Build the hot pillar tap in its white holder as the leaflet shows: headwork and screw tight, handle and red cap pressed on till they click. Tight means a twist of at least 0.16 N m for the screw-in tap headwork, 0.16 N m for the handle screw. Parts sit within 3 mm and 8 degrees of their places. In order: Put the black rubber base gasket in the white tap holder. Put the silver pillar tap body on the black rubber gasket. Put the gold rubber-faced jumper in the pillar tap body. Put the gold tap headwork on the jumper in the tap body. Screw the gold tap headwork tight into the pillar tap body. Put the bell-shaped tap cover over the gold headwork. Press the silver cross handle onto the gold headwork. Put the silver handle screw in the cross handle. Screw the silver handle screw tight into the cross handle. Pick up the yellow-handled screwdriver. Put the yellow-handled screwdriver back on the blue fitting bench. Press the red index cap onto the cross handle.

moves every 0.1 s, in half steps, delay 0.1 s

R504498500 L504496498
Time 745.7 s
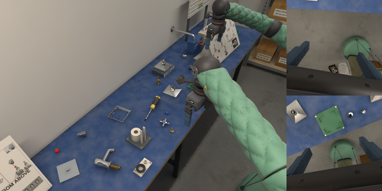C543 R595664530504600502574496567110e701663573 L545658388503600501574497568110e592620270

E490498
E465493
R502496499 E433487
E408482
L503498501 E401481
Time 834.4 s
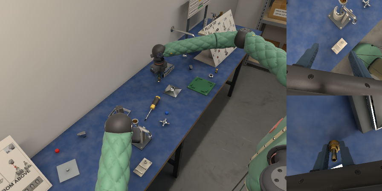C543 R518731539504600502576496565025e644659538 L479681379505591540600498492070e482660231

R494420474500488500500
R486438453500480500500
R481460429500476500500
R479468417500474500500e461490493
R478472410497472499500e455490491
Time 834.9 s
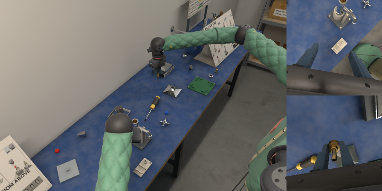C543 R514715527503600503565496576025e642653538 L479681379505591540600498492070e482660231

R477472409497472499500
R478478415500472500500
R476478416500472500500
R477474418500472500500
R476470416500472500500
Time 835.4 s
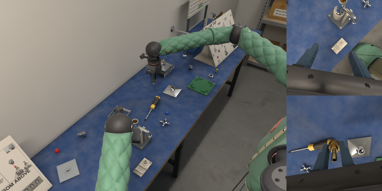C543 R508709504503600503544496590025e632650536 L479681379505591540600498492070e482659231

R477470413498472501500
R478470410498472501500e439490481 Le494508510
R477470413500472500500
R475466414500472500500
R474468415500472500500
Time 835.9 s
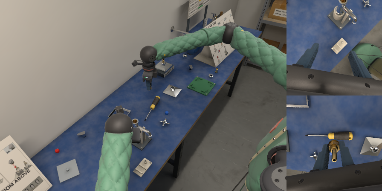C543 R501702481502600504519496598025e619647532 L479681379505591540600498492070e482659231

R474470415498472501500
R475474414498472501500
R475474414500472500500
R475472414500472500500
R476472416500472500500e431488460
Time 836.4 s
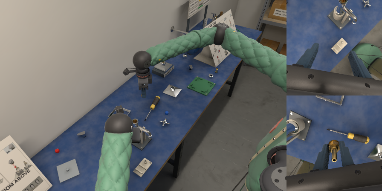C543 R493695458501600504493496600025e603644525 L479681379505591540600498492070e482659232

R477474418498474501500e436490460
R477478413499474503500e434492457
R478490410500476500500
R478498410500480500500
R481506416498482501500
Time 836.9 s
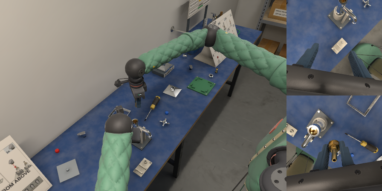C543 R486691436501600504471496596025e587641515 L479681379505591540600498492070e482660232

R486514427499484503500
R493522454500490500500
R499524480
R504514498
hold
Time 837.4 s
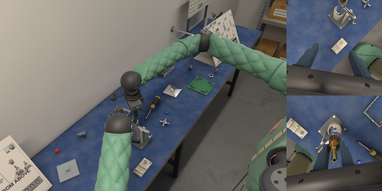C543 R483697423500600504462496592025e577644507 L479681379505591540600498492070e482660232

hold
hold
hold
hold
hold
hold
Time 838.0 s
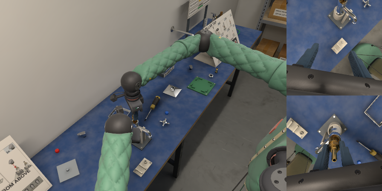C543 R483697423500600504462496592025e577644507 L479681379505591540600498492070e482660232

hold
hold
R504496500
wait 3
R504498503
hold
R503500501
hold
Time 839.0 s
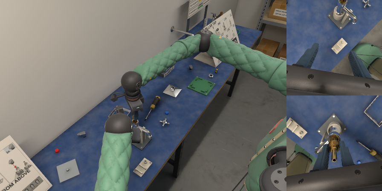C543 R483697423500600504462496592025e578644508 L479681379505591540600498492070e482660232

R503500501
R503502501
R505502502
hold
hold
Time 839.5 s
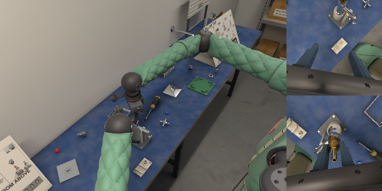C543 R483698423500600504462496592025e578645508 L479681379505591540600498492070e482660232

hold
R502496499
R501496497
R501496497
R501496497498500501500
R502496499
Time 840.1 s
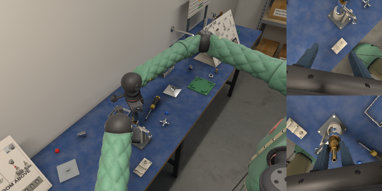C543 R483698423500600504462496592025e577645507 L479681379505591540600498492070e482660232

hold
R503498501
R503502501
R503502501
R503502501
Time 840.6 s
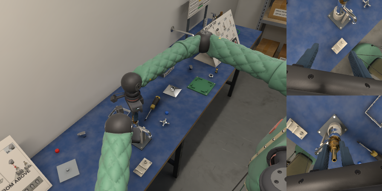C543 R483698423500600503462497592025e578645508 L479681379505591540600498492070e482660232

hold
R504500500
R504500500
hold
R503500501
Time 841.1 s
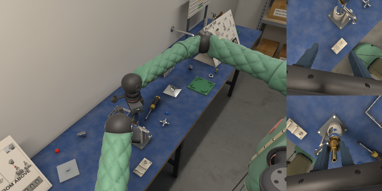C543 R483699423500600503462497592025e578646508 L479681379505591540600498492070e482660232

R502500499
R502502499
hold
R504502500
hold
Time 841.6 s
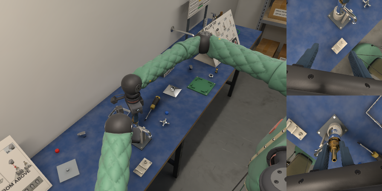C543 R483700423500600503462497592025e578646508 L479681379505591540600498492070e482660232

R504500500
R504498500
R504500500
R503500501
R503500501
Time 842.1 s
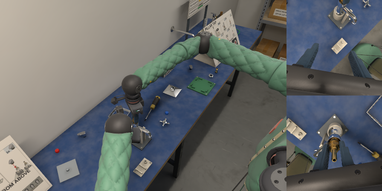C543 R483701423500600503462497592025e578647508 L479681379505591540600498492070e482660232

R503502501
hold
R503496501
hold
hold
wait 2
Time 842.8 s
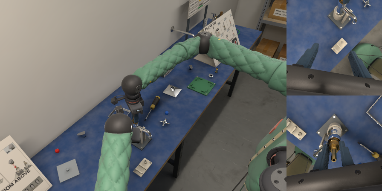C543 R483701423500600503462497592025e578647508 L479681379505591540600498492070e482660232

hold
R503498501503500501500
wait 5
R503500501
hold
hold
hold
hold
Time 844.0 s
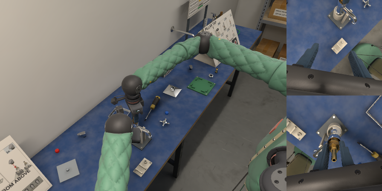C543 R483701423500600504462496592025e578647508 L479681379505591540600498492070e482660232

R503502501
hold
R503500501
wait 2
R503500501501510502500
R503500501501528502500
R503500501500542500500
R503500501500548500500
R503500501500550500500
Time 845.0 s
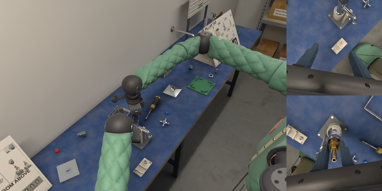C543 R483701423500600504478496598025e578647508 L479681379505591540600498492070e482660232

R504500500501550502500
R503500501502548499500
R503500501500548500500
R503500501500550500500
R503500501500550500500
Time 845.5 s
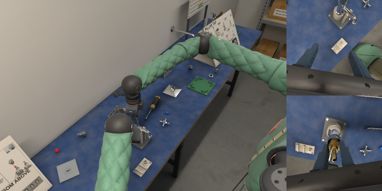C543 R483702423502600504522496598025e578647508 L479681379505591540600498492070e482660232

R502500499502548499500
R503500501500548500500
R503500501500548500500
R503500501500550500500
R503500501502548499500
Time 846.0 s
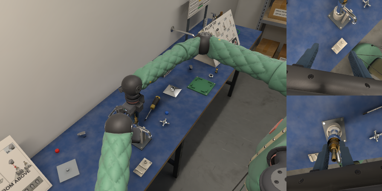C543 R483702423504600502561496579025e578648508 L479681379505591540600498492070e482660232

R503500501500548500500
R504502500500548500500
R504500500500548500500
R503500501500538500500
R503500501500518500500
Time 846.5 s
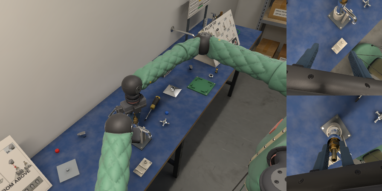C543 R483702423504600500589496546025e578648507 L479681379505591540600498492070e482660232

hold
hold
R503500501502506499500
R503500501502530499500
R503500501500556500500
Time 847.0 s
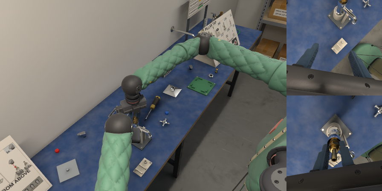C543 R483702423505600500593496537025e577648507 L479681379505591540600498492070e482660232

R504502500500568500500
R504500500500572500500
R504500500500574500500
R504502500500572500500
R504500500500574500500
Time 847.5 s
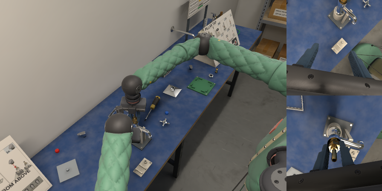C543 R483702423504600498598496480025e578649507 L479681379505591540600498492070e482660232

R504500500500574500500
R504500500500572500500
R504502500500572500500
R503500501499572498500
R503500501499572498500
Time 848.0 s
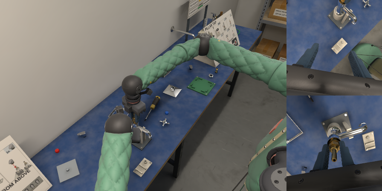C543 R483702423502600496570496429025e578650508 L479681379505591540600498492070e482660232

R504500498500574500500
R504500498500572500500
R504502500500572500500
R504500500500572500500
R504500498500572500500
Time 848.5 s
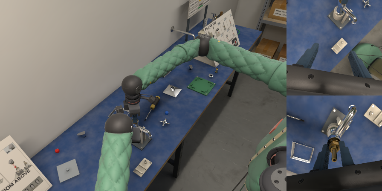C543 R483702423499600496506496400025e578651507 L479681379505591540600498492070e482660232

R502500499499572498500
R502500499500572500500
R504500498500572500500
R504500500500574500500
R503500501498574501500
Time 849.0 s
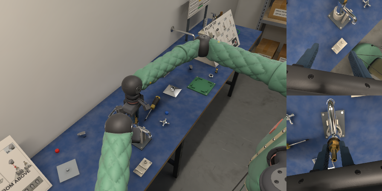C543 R483702423497600498445496417025e577652507 L479681379505591540600498492070e482660232

R502500499500572500500
R502500499500572500500
R502500499500572500500
R504500500498572501500
R503500501500572500500
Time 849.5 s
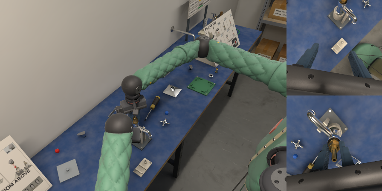C543 R483702423496600500405496469025e577653507 L479681379505591540600498492070e482660232

R503500501500568500500
R502500499500544500500
hold
hold
hold
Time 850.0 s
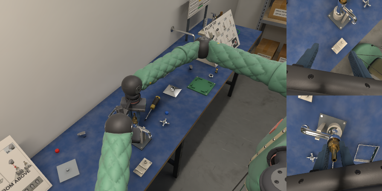C543 R483702423496600502401496513025e577654507 L479681379505591540600498492070e482660232

R504500500500500500507
hold
hold
R502500499
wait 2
R503498501500500500515
R503498501500500500514
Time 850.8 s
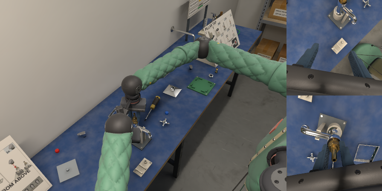C543 R483702423496600502401496513025e577654507 L480681379505591540600498492070e482660232

hold
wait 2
R504496500
hold
hold
R502496499500494500500
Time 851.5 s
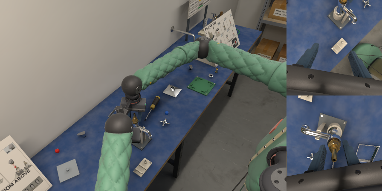C543 R483702423497600502401496513039e577654507 L479681379505591540600498492070e482660232

R502496499500462500500
R503498501500426500500
R503498501500408500500
R503496501501408502500
R504496500499406503500
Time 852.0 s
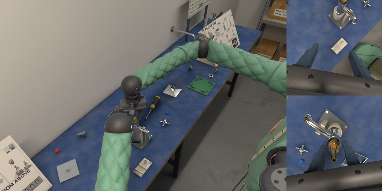C543 R483702423496600501402497478039e577653507 L479681379505591540600498492070e482660232

R504498500500406500500
R503498501500404500500
R503496501500404500500
R503496501500406500500
R503496501500406500500
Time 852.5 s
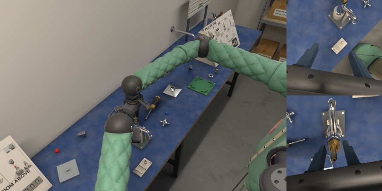C543 R483702423497600497461496408039e578652507 L479681379505591540600498492070e482660232

R502498499500406500500
R503498501500406500500
R504496500501406502500
R504496500499406503500
R502496499500406500500
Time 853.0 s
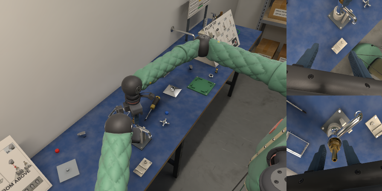C543 R483702423500600496545497411039e578651507 L479681379505591540600498492070e482660232

R503498501500406500500
R503496501500406500500
R503498501500408500500
R502496499500436500500
R504498498500472500500
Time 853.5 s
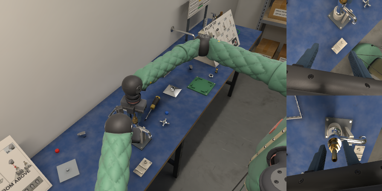C543 R483702423503600498597496475039e578651508 L479681379505591540600498492070e482660232

hold
hold
R503496501
hold
hold
R503496501500500500497
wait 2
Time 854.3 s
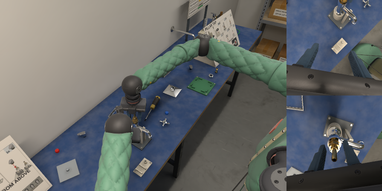C543 R483702423504600498599496487039e578650507 L479681379505591540600498492070e482660232

R504498500500500500497
R504498500500500500497
R503498501500500500497
R502496499498500501497
R502496499498500501497
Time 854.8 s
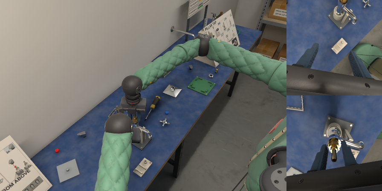C543 R483702423504600498599496487031e578650507 L479681379505591540600498492070e482660232

R503496501500500500497
R503498501500500500497
R504498500501500502497
R503498501501500502497
hold
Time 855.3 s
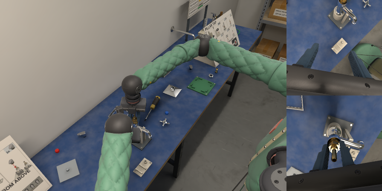C543 R483702423503600498599496487025e578651508 L479681379505591540600498492070e482660232

R503498501500500500497
hold
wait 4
R503498501500506500500
R503498501500518500500
R503496501500528500500
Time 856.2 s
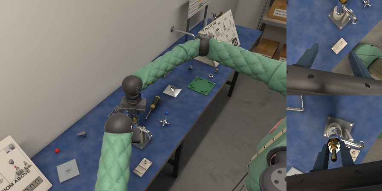C543 R483702423503600498599496484025e578651508 L479681379505591540600498492070e482660232

R502496499500530500500
R502496499500532500500
R504496500500532500500
R504496500500532500500
R503496501500532500500
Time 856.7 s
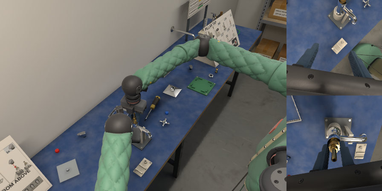C543 R483702423503600497591496459025e578651507 L479681379505591540600498492070e482660232

R502496499500532500500
R502496499500532500500
R503496501500532500500
R503496501500532500500
R504496500500532500500
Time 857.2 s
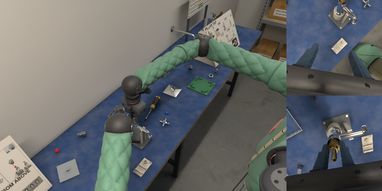C543 R483702423502600496576496435025e577651507 L479681379505591540600498492070e482660232

R504496500500532500500
R503496501500532500500
R502496499500532500500
R502496499500530500500
R503496501501532502500
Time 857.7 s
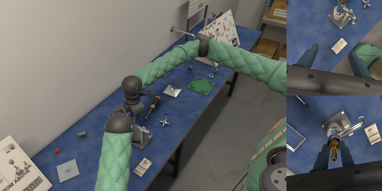C543 R483702423501600496551496414025e577652507 L479681379505591540600498492070e482660232

R503496501499526503500
R503496501498514501500
hold
hold
R504496498500512500500
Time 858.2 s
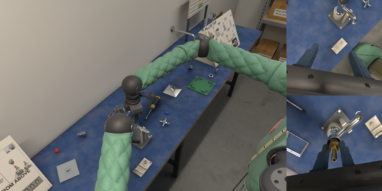C543 R483702423500600496538496408025e578652507 L479681379505591540600498492070e482660232

R504496500500544500500
R503498501500570500500
R503498501500580500500
R503498501500582500500
R503498501500582500500
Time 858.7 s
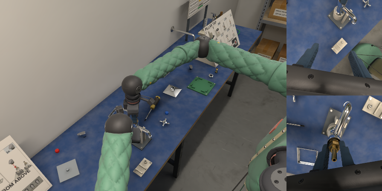C543 R483702423498600496496496400025e577653507 L479681379505591540600498492070e482660232

R503498501500582500500
R503498501500582500500
R503496501500582500500
R503496501500584500500
R503496501500584500500
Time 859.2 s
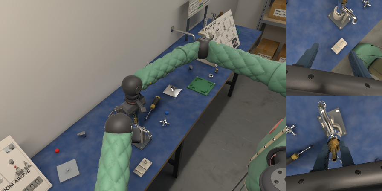C543 R483702423496600498424496436025e578655507 L479681379505591540600498492070e482660232

R504496500500584500500
R504496498500582500500
R503496501500582500500
R503496501500582500500
R503496501500570500500
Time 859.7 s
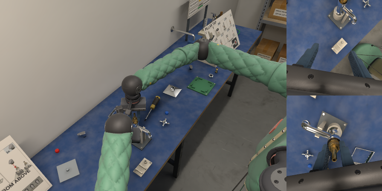C543 R483702423496600501400496506025e578656507 L479681379505591540600498492070e482660232

R504496498500540500500
hold
hold
R503496501500500500514
hold
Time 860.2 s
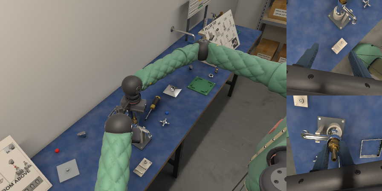C543 R483702423496600503405496531025e577657507 L479681379505591540600498492070e482660232

hold
hold
hold
R504498500500486500500
R504498500500450500500
R502498499500420500500
